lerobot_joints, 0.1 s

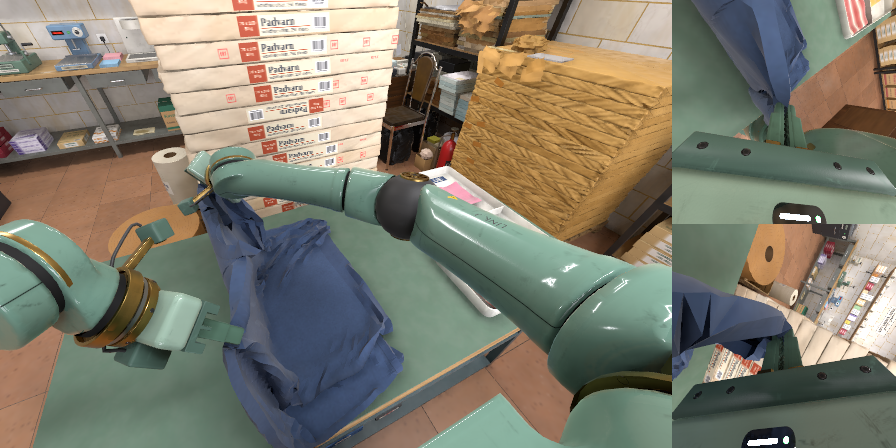R joints 78 8 -79 60 42 -49 -55, 722 8 1131, 83 28 -48, 23 61 76, 3. L joints 82 38 -79 131 107 -81 74, 324 19 1136, 2 -51 -86, -67 -64 37, 3. Torso joints 435. Base. Head -25 42. Camera 113 -35 1479, 67 -31 -67, -42 -91 0
{"right_j1.pos": 78.2, "right_j2.pos": 7.8, "right_j3.pos": -78.9, "right_j4.pos": 59.7, "right_j5.pos": 41.8, "right_j6.pos": -48.8, "right_j7.pos": -55.4, "right_grip.pos": 3, "left_j1.pos": 82.3, "left_j2.pos": 38.0, "left_j3.pos": -78.7, "left_j4.pos": 131.3, "left_j5.pos": 106.8, "left_j6.pos": -80.6, "left_j7.pos": 73.6, "left_grip.pos": 3, "t1.pos": 435.2, "forward.pos": 0.0, "left.pos": 0.0, "turn_left.pos": 0.0, "pan.pos": -24.9, "tilt.pos": 42.0}

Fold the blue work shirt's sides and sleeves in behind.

{"right_j1.pos": 76.6, "right_j2.pos": 2.9, "right_j3.pos": -79.7, "right_j4.pos": 52.6, "right_j5.pos": 40.0, "right_j6.pos": -44.0, "right_j7.pos": -56.8, "right_grip.pos": 2, "left_j1.pos": 79.6, "left_j2.pos": 41.8, "left_j3.pos": -80.0, "left_j4.pos": 131.2, "left_j5.pos": 107.5, "left_j6.pos": -80.8, "left_j7.pos": 68.9, "left_grip.pos": 1, "t1.pos": 435.2, "forward.pos": 0.0, "left.pos": 0.0, "turn_left.pos": 0.0, "pan.pos": -24.9, "tilt.pos": 41.9}
